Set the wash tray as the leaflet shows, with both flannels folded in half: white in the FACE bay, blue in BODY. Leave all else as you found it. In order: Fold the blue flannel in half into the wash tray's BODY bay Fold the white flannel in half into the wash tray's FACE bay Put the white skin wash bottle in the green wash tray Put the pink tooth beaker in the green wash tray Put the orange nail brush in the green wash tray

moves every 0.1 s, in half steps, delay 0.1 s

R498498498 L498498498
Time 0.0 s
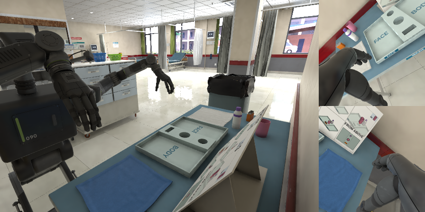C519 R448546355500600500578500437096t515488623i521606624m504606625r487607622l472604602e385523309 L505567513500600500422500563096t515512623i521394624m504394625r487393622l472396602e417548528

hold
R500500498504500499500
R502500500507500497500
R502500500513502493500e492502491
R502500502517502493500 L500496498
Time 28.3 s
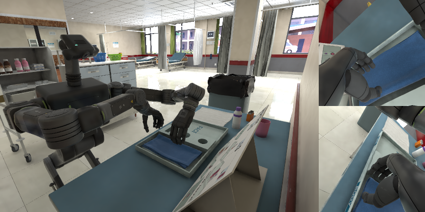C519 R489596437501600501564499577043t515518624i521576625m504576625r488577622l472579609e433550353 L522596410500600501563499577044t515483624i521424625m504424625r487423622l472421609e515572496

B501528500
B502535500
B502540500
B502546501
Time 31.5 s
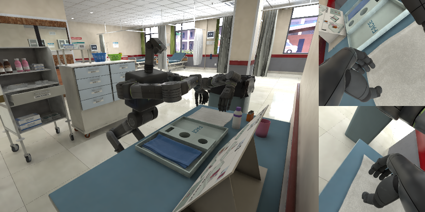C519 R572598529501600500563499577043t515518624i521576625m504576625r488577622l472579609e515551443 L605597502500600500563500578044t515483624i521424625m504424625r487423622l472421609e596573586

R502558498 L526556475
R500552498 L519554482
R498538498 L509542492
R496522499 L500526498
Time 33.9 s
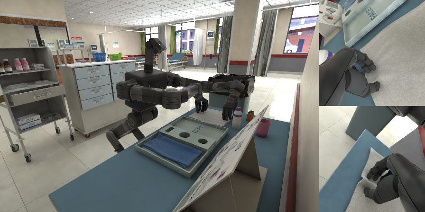C519 R572612529501600501563499577007t515539622i521557625m504564624r488557622l472559609e515559443 L610611497500600499563501578027t515471625i522430626m504428625r487451621l472446610e595578580

Rt504526487r500499500 L498502502t500493500i499501500l500505500
Ri499482493m500495499l500499500
Rt503525487i498481492m501495499r500498500l500498500 Lt501485495i500508498m500504499r500483500l500487500
Ri498480492r500497500l500497500 Lt503472489i500516496m500508498r500484500l500484499
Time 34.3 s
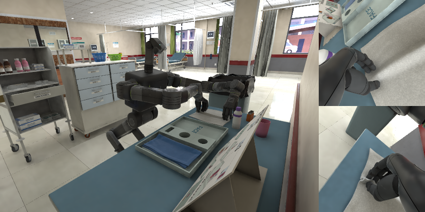C519 R572612529501600500563499577001t516542621i522557625m504558623r488556622l472559609e515559443 L610611497500600500563500578025t515469626i521430626m504428625r487452621l472450610e595578581

Rt504526487i499479492m500495499l500497500 Lt505463481i499521493m500511497
Rm500494498r500498500 Lt504475487
Rt504527486i499478491r500498500l501498500 Ll500499500
R500500498t506528486m501494498r500498500l501498500 Li499516495m501504499l500501500
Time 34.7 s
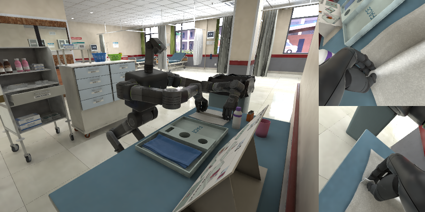C519 R572612529501600501563499578000t513542622i516557625m504556623r488554622l472555609e515559443 L610612497500600500563500578000t516452620i521437624m504436623r487437621l472435609e595578581

Rr500498500 Lt504479488i500517495m501505499r500501500
R496490501t503529485i497478490m500494497r500498500l500498500 L498490500
R496476501i495477490m500494497e500482500 L498478500t504478488i499518494r500502500l501501500
R496460501 L496462501m500505498l501502500
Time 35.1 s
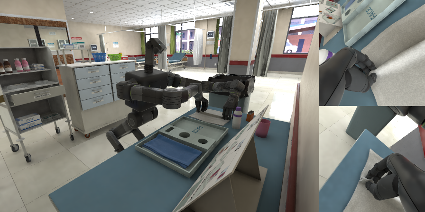C519 R572611528501600500563499577000t516542622i522557626m504555623r488551622l473553609e515559443 L610611497500600500563500578000t516452620i522437625m505437624r487438621l472436609e595578581

R498450500m501494498 L496450501t503477487m500506498
R498452500t503530485r500499500l500499500 L496450499i499519493
R498460500t503530484i496476489m501493497 L496460499
R498474500m500493497r500498500 L498474498r500501500
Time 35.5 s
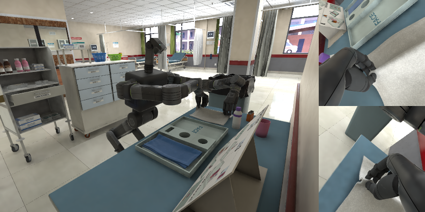C519 R572601529501600500563499577000t517542623i523557627m505555624r488550622l472552609e515553443 L610601497500600500563500578000t515451620i521436625m504437624r487439621l473438609e596574580

Rt503530484i496475489l500499500
hold
Rm501492497
Rt504531483i497475489
Rl500499500
Rt504532483i497475489r500499500
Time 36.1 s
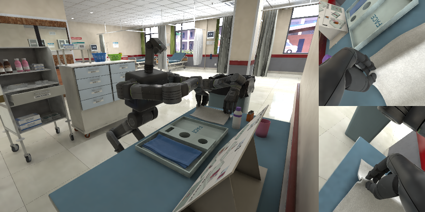C519 R572600529501600500563499577000t516541623i521556627m504554624r488549622l472551609e515552443 L610600497500600500563500578000t515451620i521436625m504437624r487440621l473438609e597574579

hold
Ri497474489
Rm500492496r500499499
Ri497474488
Rt504533482m500492496r500499500l500499500
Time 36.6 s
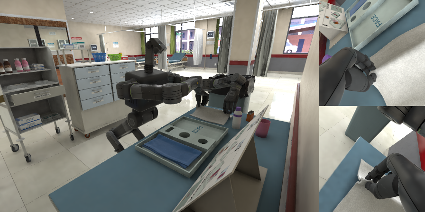C519 R572600529501600500563499577000t516541623i522555627m504554624r488548622l472550609e515552443 L610600497500600500563500578000t515451620i521436625m504437624r487440621l473438609e597574579

Rr500499500
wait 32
R495478493 L497478493e503484493
R493458483 L497456482
R491432471 L493430471
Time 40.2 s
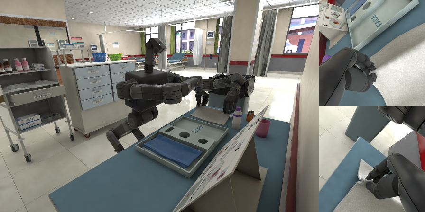C519 R572599528500600500563499578000t515541623i521556627m503554624r487548622l472549609e515552443 L610599497500600500563500578000t515451620i521436625m504437624r487440621l473438609e597573579

R487424462498500500500 L486420460
R473426444e467464463 L473422444
R456440429e451472446 L458436428
R438466418e436492431 L442464417
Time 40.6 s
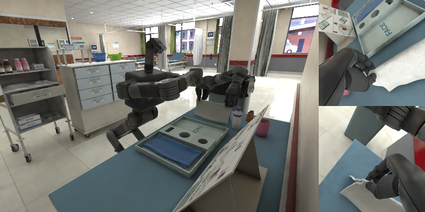C519 R570585521501600500563500577000t515541623i521556627m503554624r487548622l472549609e510545438 L608585489500600500563500578000t515451620i521436625m504437624r487440621l473438609e598566570

R429490414e428506428 L433488413
R427506416e422518429 L429506416
R427510416e417522434 L429512416
R432512419e414524441 L432514419
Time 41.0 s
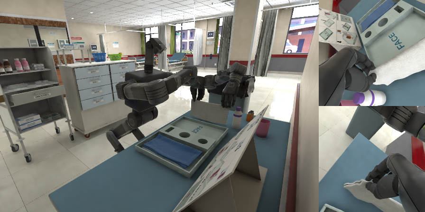C519 R555582501501600500563499577000t515541623i521556627m503554624r487548622l472549609e490546420 L593582469500600501563500578000t515451620i521436625m504437624r487440621l473438609e595563553

R434510421e411522447 L435512423
R437510426e413522457 L437512426
R440514428e412524464 L440514428
R442524431e413530469 L442524431
